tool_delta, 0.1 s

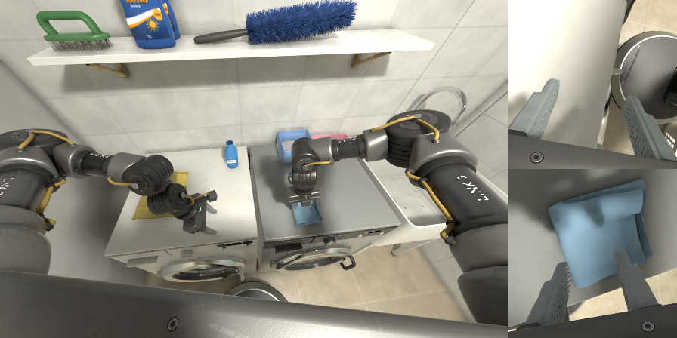R 199 624 332, 20 98 1, 98 -20 8, 44. L -146 579 244, 37 93 10, 11 7 -99, 64. Base. Head 5 50. Camera 1005, 0 77 64, 100 0 0

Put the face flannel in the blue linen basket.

R500484515491500500500 L500500500500500500500 B500500500
